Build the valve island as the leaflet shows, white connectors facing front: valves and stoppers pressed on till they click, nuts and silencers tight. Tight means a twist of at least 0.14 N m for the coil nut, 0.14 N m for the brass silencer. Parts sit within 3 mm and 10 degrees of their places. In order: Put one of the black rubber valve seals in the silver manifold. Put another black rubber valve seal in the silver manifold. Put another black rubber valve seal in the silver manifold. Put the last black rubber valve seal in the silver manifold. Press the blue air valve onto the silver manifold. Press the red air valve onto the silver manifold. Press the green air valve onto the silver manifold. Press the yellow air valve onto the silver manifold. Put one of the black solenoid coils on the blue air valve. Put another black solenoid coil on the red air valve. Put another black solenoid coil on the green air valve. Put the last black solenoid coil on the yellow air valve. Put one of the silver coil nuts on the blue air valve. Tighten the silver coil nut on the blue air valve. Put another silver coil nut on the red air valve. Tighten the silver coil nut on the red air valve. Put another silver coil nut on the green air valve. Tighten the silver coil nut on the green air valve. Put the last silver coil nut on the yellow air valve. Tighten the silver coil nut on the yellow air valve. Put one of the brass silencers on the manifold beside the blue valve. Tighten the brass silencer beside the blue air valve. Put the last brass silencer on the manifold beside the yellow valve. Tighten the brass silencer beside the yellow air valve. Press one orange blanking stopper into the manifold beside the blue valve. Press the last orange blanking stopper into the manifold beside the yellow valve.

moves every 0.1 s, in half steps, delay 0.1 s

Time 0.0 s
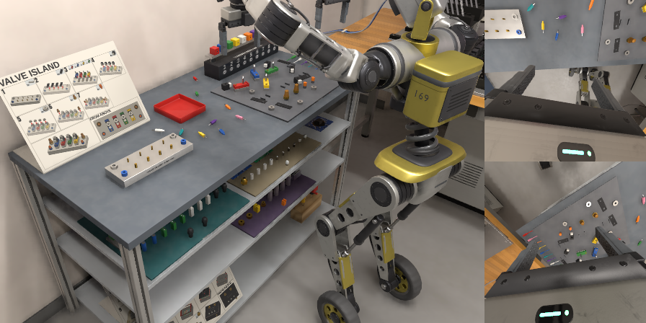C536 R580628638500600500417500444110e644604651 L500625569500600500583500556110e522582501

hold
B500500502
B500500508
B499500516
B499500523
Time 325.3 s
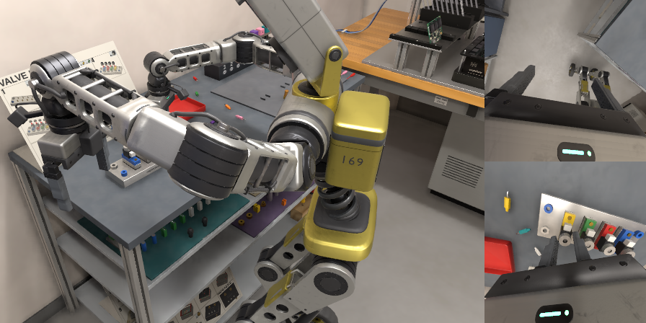C536 R440680541500600500486500401029e504626575 L432625402500600500529500596110e491581362

hold
hold
hold
R500500500500508500492
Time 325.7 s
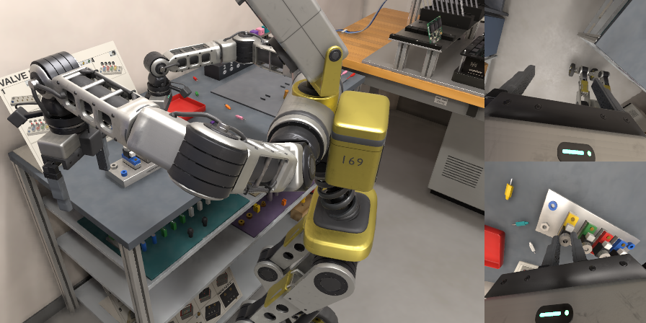C536 R440680541500600500496500400021e504626575 L432625402500600500529500596110e491581362

R500500500500548500500
R500500500500588500500
R500500500500606500500
R500500500500610500500
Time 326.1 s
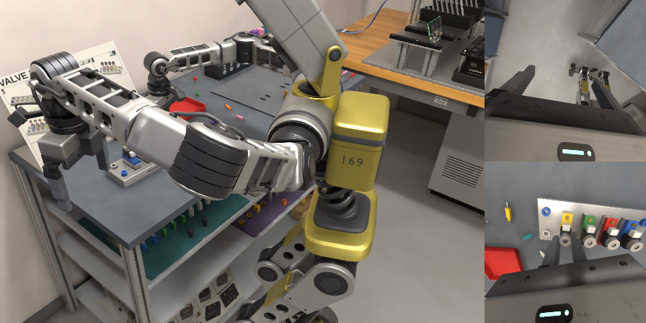C536 R440680541500600500452500412021e504626575 L432625402500600500529500596110e491581362

R501500502500610500500
R501500502500610500500
R501500502500610500500
R501500502500610500500
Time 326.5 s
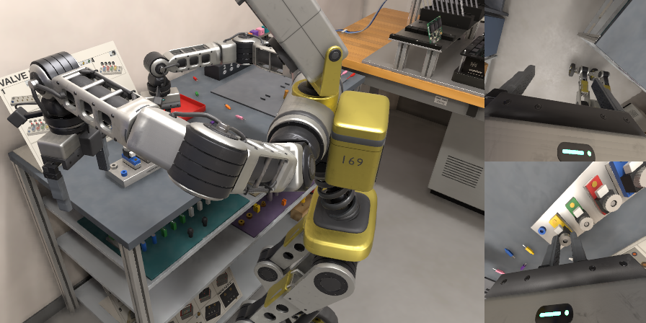C536 R440680541500600500401500487021e504627575 L432625401500600500529500596110e491581362

R503500501500612500500
R503500501500612500500
R503500501500610500500
R503500501500610500500
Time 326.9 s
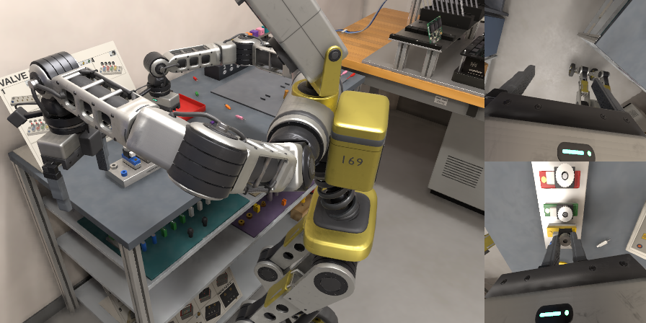C536 R439680541500600500418500558021e504627575 L432625402500600500529500596110e491581362

R504500500499610498500e497496499
R504500500499610498500
R504500500499610498500
R504500500499610498500
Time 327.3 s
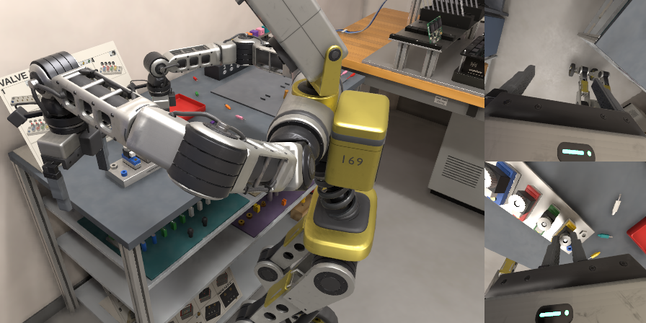C536 R439680541499600500489500599021e504627575 L432625402500600500529500596110e491581362

R506500498499610498500
R506500498499610498500
R506500498499610498500
R504500498499610498500
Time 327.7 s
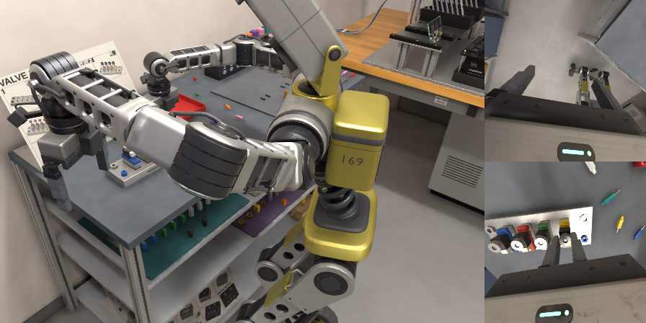C536 R440680542499600500567500574021e504628574 L432625402500600500529500596110e491581362

R503500497499610498500
R503500497498610501500
R503500497498610501500
R501500497498610501500
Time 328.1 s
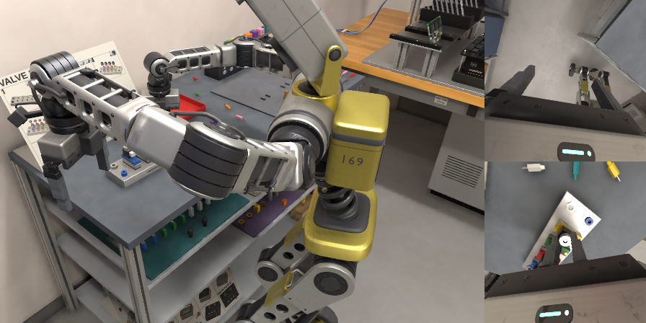C536 R440681542500600500599500489021e504630574 L432625402500600500529500596110e491581362

R501500497500608500500
R501500497500602500500e500498500
R501500497498564501500
R501500497498522501500
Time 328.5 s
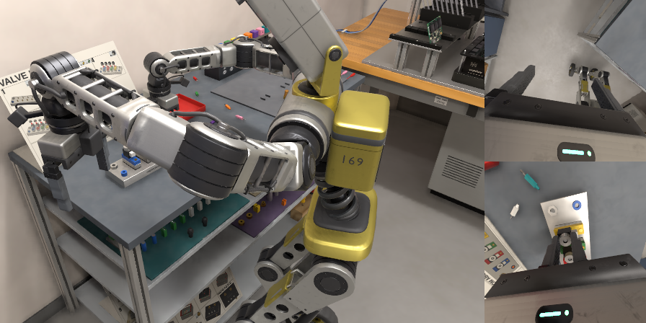C536 R440681541500600501572500430021e504630574 L432625402500600500529500596110e491581362

hold
hold
R501500497500498500514
R501500497500498500508
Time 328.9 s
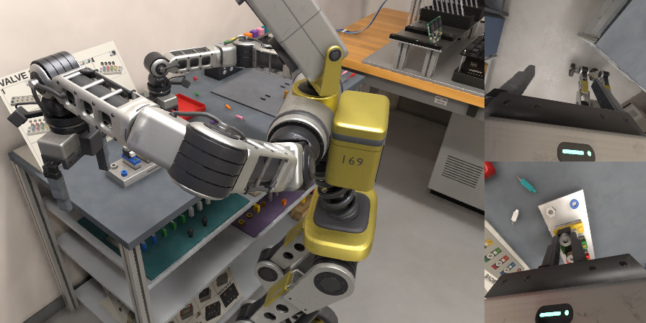C536 R440681541500600500569500427035e504630574 L432625402500600500529500596110e491581362

R500500500500492500500
R500500500500452500500
R500500500500410500500
R500500500500392500500
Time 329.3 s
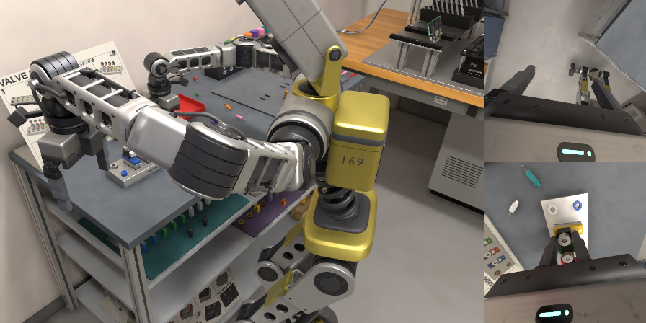C536 R440681541500600500585500447029e504630574 L432625402500600500529500596110e491581362

R498500501500388500500
R499500503500388500500
R500500500500388500500
R500500500500388500500
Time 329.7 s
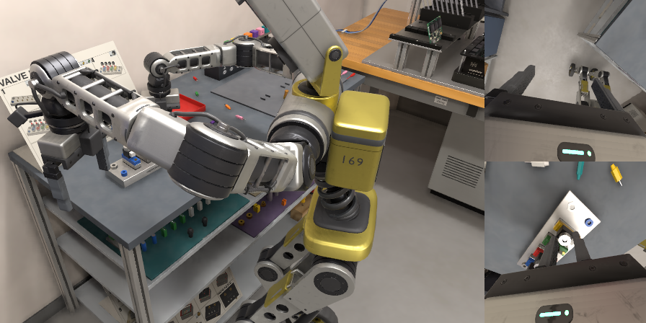C536 R440681541500600500592500539029e504629574 L432625402500600500529500596110e491581362

R500498500500388500500
R500498500500388500500
R500500500500388500500
R500500500500388500500
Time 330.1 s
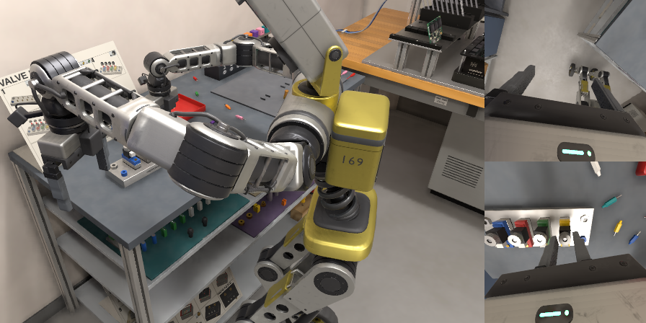C536 R440680541500600500531500595029e504628574 L432625402500600500529500596110e491581362

R499500498500388500500
R499500498500388500500
R500502500500388500500
R500502500500388500500
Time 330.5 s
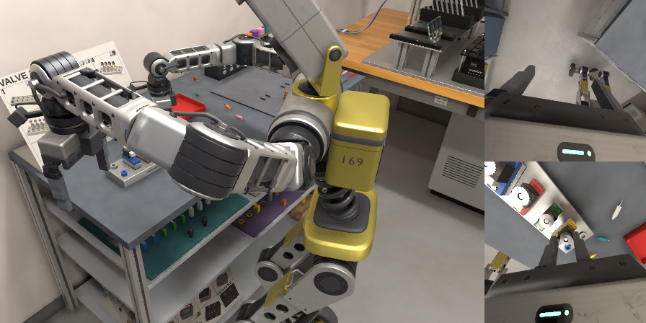C536 R440681541500600500448500585029e504628574 L432625402500600500529500596110e491581362

R501502502500388500500
R500500500500388500500
R500500500500388500500
R500500500500388500500
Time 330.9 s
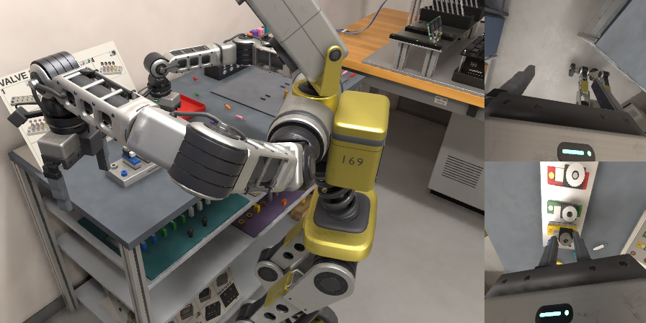C536 R440681541500600500401500517029e504627574 L432625402500600500529500596110e491581362

R500500500500388500500
R500500500500388500500
R500500500500396500500
R500500500500436500500
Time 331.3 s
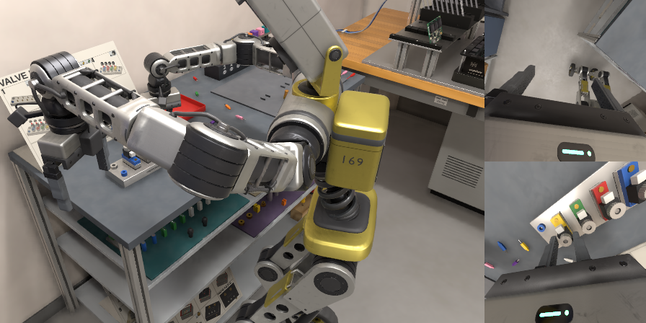C536 R440681541500600500421500438029e504627575 L432625402500600500529500596110e491581362

R500500500500478500485
hold
hold
hold
hold
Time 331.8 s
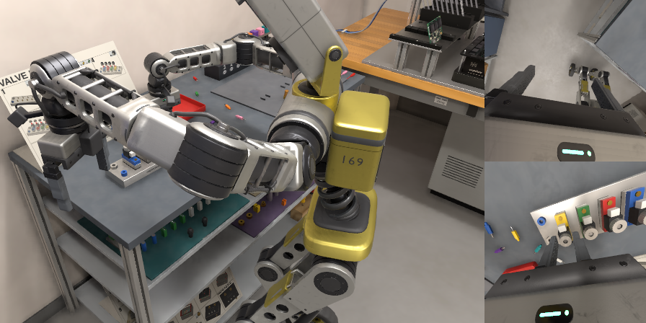C536 R440681541500600500428500431029e504627575 L432625402500600500529500596110e491581362

hold
hold
hold
R500500500500548500492
R500500500500598500500e500496500
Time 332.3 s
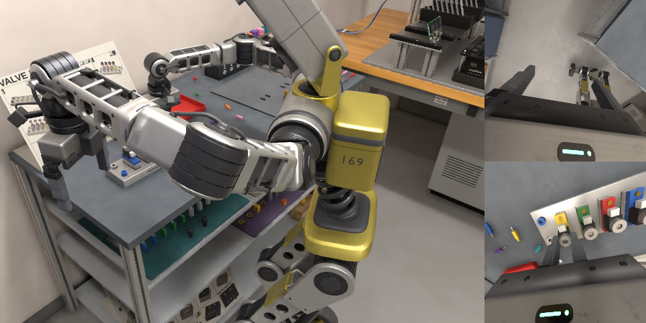C536 R440681541500600500424500435021e504627575 L432625402500600500529500596110e491581362

R500498500500614500500
R501498502500614500500
R501498502500616500500
R501498502500616500500
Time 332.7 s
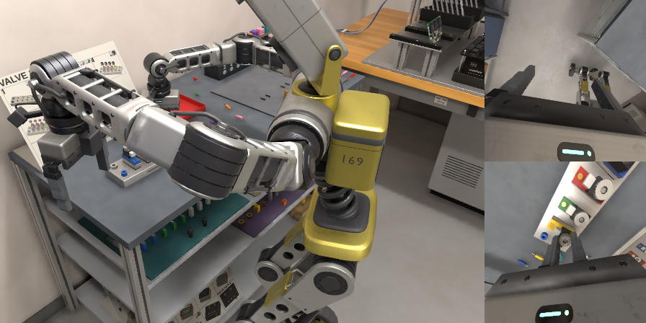C536 R439681541500600500400500504021e504627574 L432625402500600500529500596110e491581362

R503498501500616500500
R503498501500616500500
R503498501500614500500
R503498501500614500500
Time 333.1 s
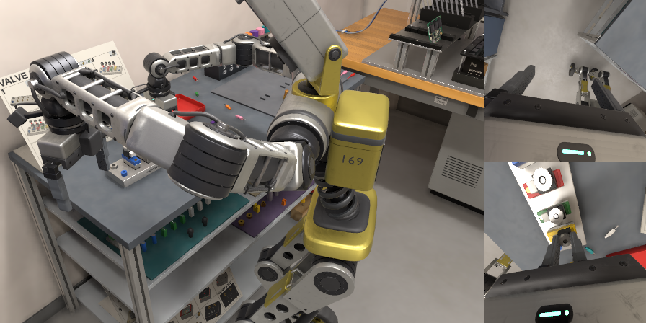C536 R439681541500600500440500580021e504628574 L432625402500600500529500596110e491581362

R504498498500616500500e503496503
R504498498500616500500
R504498498499614498500
R504498498499614498500
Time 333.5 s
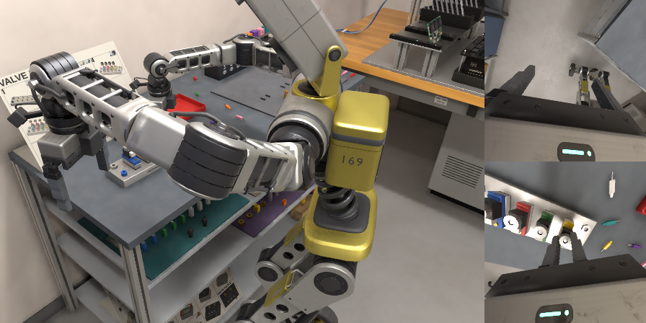C536 R440681542499600500534500594021e504628574 L432625402500600500529500596110e491581362

R504498498500616500500
R504498498500608500500
R503498497497566499500
R503498497497522499500
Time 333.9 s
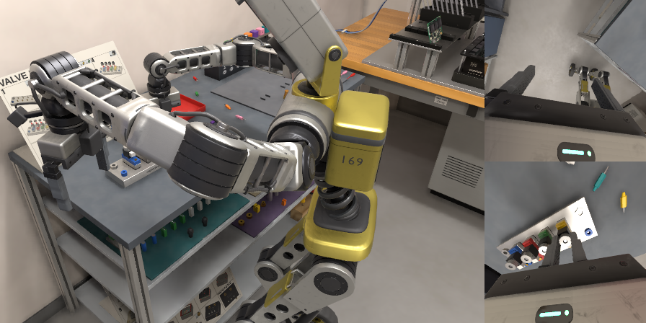C536 R440681542500600501591500541021e504629574 L432625402500600500529500596110e491581362

hold
hold
R503498497500542500500
R503498497500578500500
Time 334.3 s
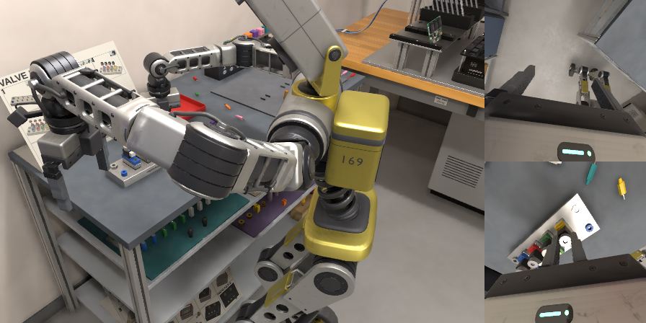C536 R440681542500600500593500537021e504629574 L432625402500600500529500596110e491581362

R503498497500558500500
hold
hold
hold
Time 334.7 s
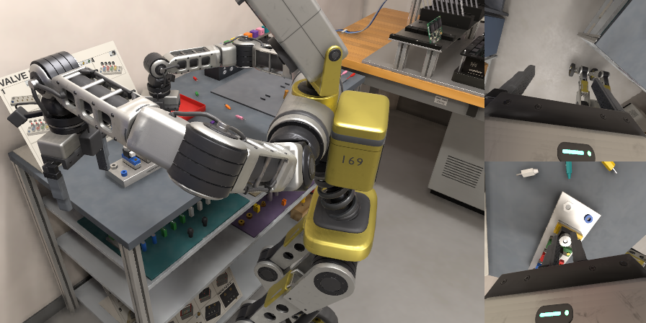C536 R440681542500600501600500498021e504629574 L432625402500600500529500596110e491581362

R501498497498498501515
R501498497498498501508
R501498497
hold
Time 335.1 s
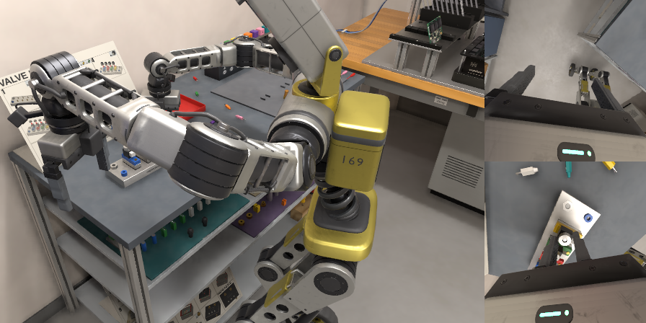C536 R440681541500600500600500499029e504629574 L432625402500600500529500596110e491581362

R500500500500476500500
R500500500500436500500
R500500500500408500500
R500500500500398500500
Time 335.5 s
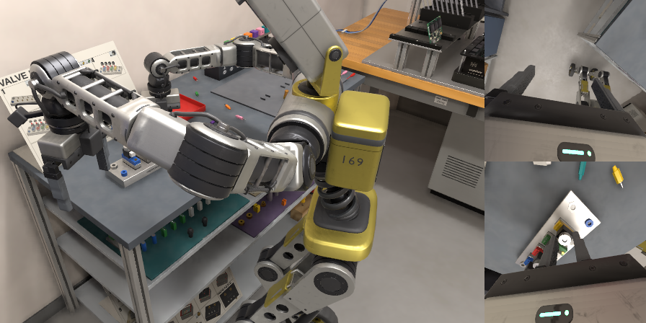C536 R440681541500600500592500540029e504629574 L432625402500600500529500596110e491581362

R500500500500396500500
R500500500500398500500
R500500500500398500500
R500500500500398500500
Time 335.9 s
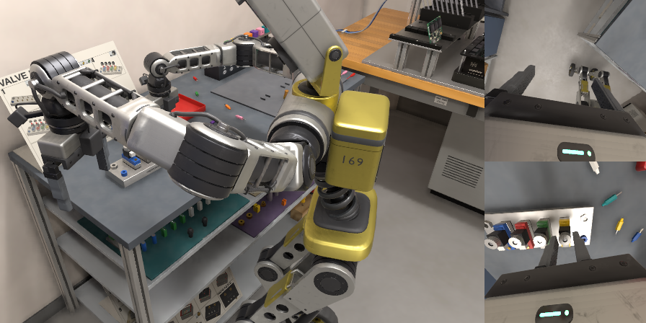C536 R440681541500600500537500593029e504629574 L432625402500600500529500596110e491581362

R500500500500420500500
R500500500500462500500
R500500500500492500485
hold
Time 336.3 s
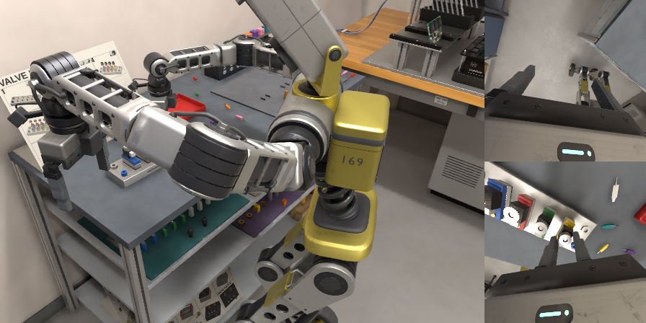C536 R440681541500600500501500600021e504628574 L432625402500600500529500596110e491581362

R499500498
hold
R499500498501500502492
hold
R499500498500500500500
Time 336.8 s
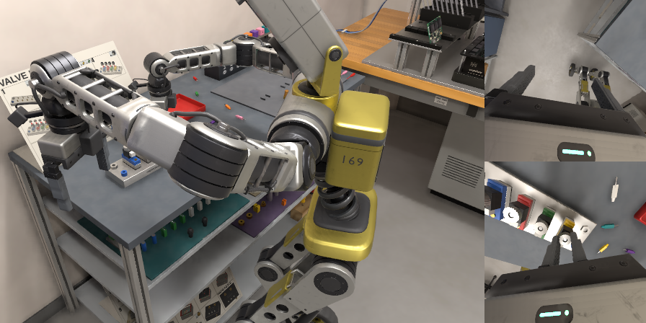C536 R440681541500600500501500600021e504628574 L432625402500600500529500596110e491581362

hold
hold
R499500498500542500500
R499500498500586500500
R497500499500602500500
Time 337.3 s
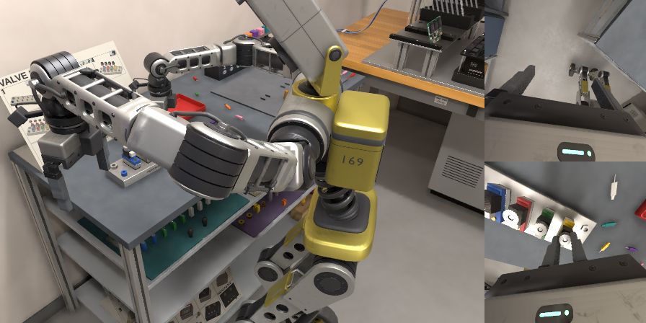C536 R440681541500600500523500597021e504629574 L432625402500600500529500596110e491581362

R497500499500604500500e500494500
R498500501500604500500
R500498500500596500500
R500498500500560500500
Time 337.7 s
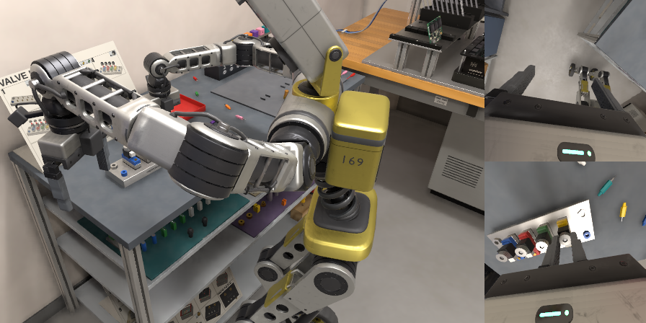C536 R440681541500600500585500553021e504628574 L432625402500600500529500596110e491581362

R500498500500522500500
hold
hold
hold
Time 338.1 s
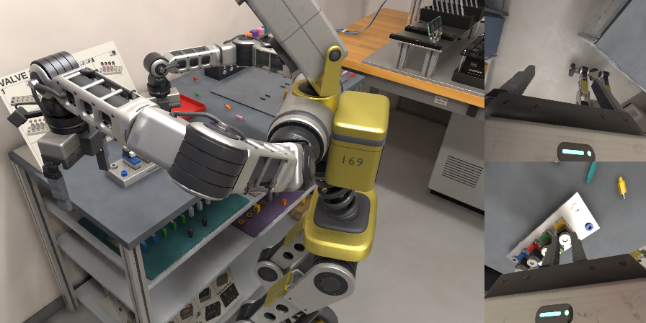C536 R440681541500600500593500537021e504628574 L432625402500600500529500596110e491581362

hold
hold
R501498502
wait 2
R501498502500544500500
R501498502500588500500
R501498502500602500504
R502498499500602500500
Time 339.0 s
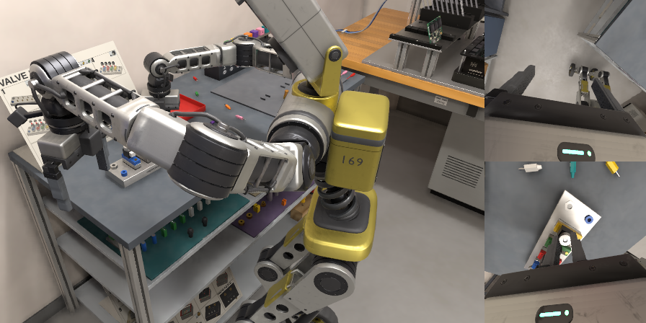C536 R440681541500600500600500496020e504629574 L432625402500600500529500596110e491581362

R502498499500604500500
R502498499499598498500
R502500499499560498490
R502500499500520500500
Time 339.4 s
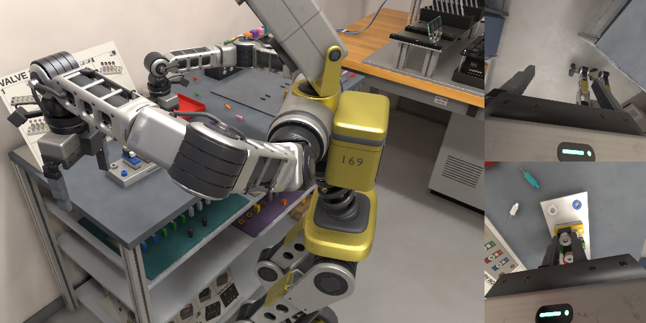C536 R440681541500600500571500430021e504630574 L432625402500600500529500596110e491581362

R502500499500504500504
hold
hold
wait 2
R500500500500498500515
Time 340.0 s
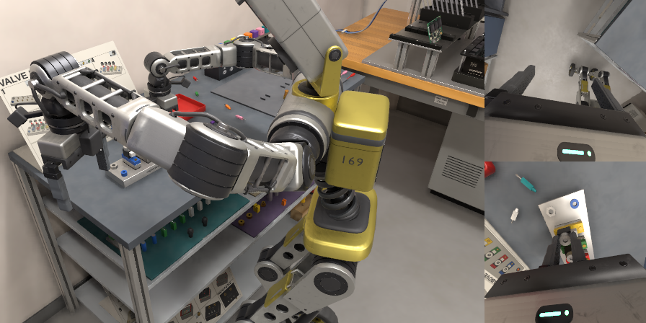C536 R440681541499600500569500428020e504630574 L432625402500600500529500596110e491581362

R500500500500498500509
R500500500
hold
R500500500500478500500
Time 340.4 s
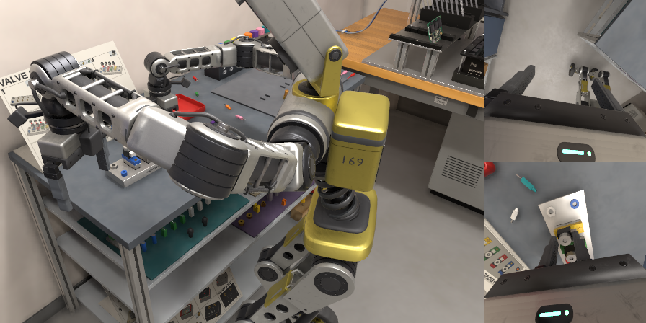C536 R440681541499600500570500429029e504630574 L432625402500600500529500596110e491581362

R500500500500436500500
R500500500502406499500
R500500500502398499500
R499500498500398500500
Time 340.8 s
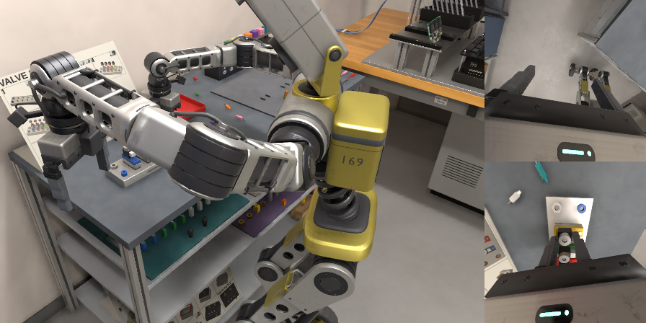C536 R440681541500600500593500464029e504629574 L432625402500600500529500596110e491581362

R500500500500398500500
R500500500500398500500
R500500500500398500500
R498500501500396500500
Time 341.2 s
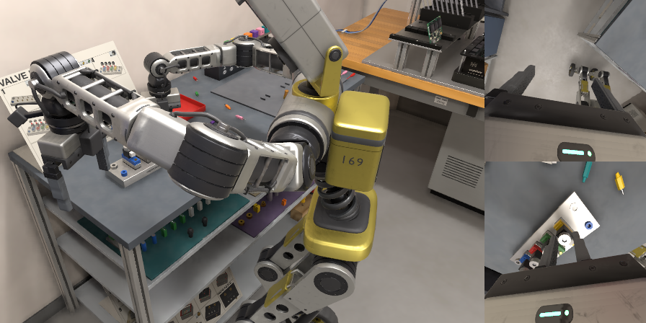C536 R440681541500600500592500540029e504629574 L432625402500600500529500596110e491581362

R500500500500396500500
R500500500500398500500
R501498502500398500500
R501498502500422500500
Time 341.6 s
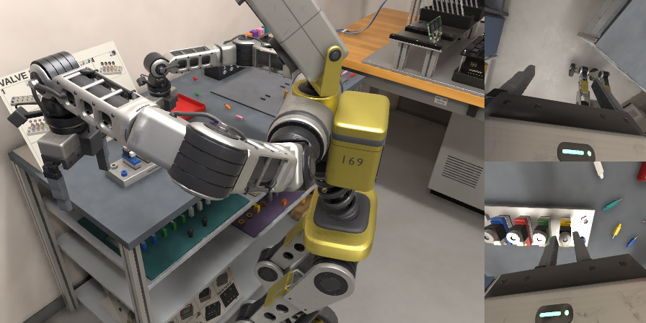C536 R440681541500600500527500596029e504628574 L432625402500600500529500596110e491581362

R500500500500462500500
R499500498500490500485
hold
R500500500
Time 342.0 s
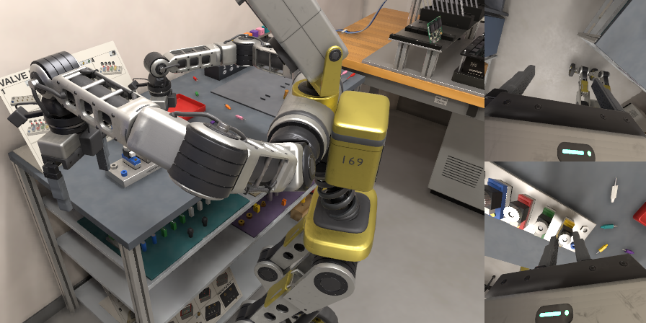C536 R440680542500600500500500600024e504628574 L432625402500600500529500596110e491581362

hold
hold
R500500500500500500493
R500500500500500500504
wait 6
R500502500
hold
hold
R500502500500544500500
R500502500500588500500
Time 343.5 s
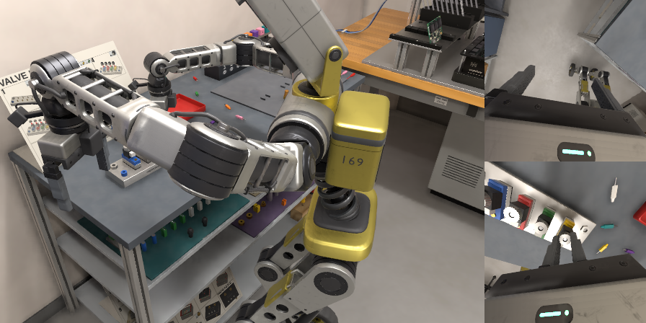C536 R440680542500600500501500600020e504628574 L432625402500600500529500596110e491581362

R500502500500602500500
R500500500500604500500e500498500
R500500500500604500500
R501500502500596500500
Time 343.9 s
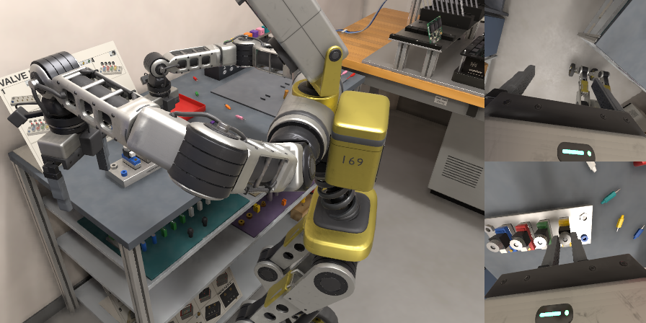C536 R440681541500600500566500575021e504628574 L432625402500600500529500596110e491581362

R501502502500560500500
hold
hold
R501500502500502500500
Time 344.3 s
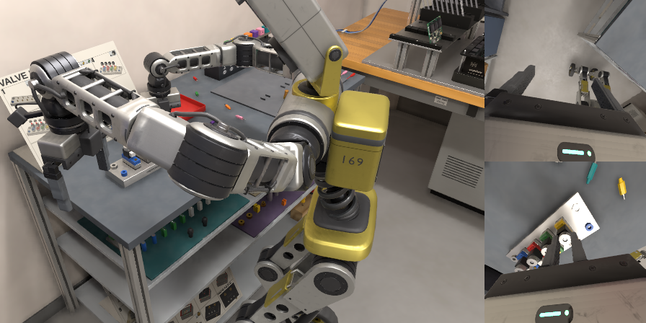C536 R440681541500600500592500538021e504629574 L432625402500600500529500596110e491581362

hold
R501500502500502500514
R501500502500500500509
R501500502500500500500
hold
